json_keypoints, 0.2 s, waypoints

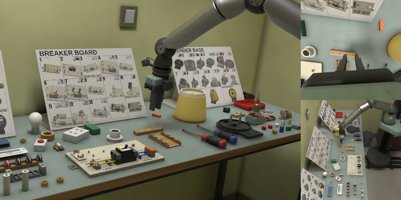R 648 -258 93, 8 -6 -100, -60 -80 0, 24. Camera 601 1122 500, 5 -96 -27, -99 -7 9
{"arm": {"points": [639.1, -251.3, 212.5, 661.6, -240.8, 93.0, 635.1, -276.1, 93.1]}}

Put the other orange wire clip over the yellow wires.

{"arm": {"points": [633.5, -292.3, 207.1, 658.6, -282.7, 88.0, 633.3, -318.9, 88.0]}}
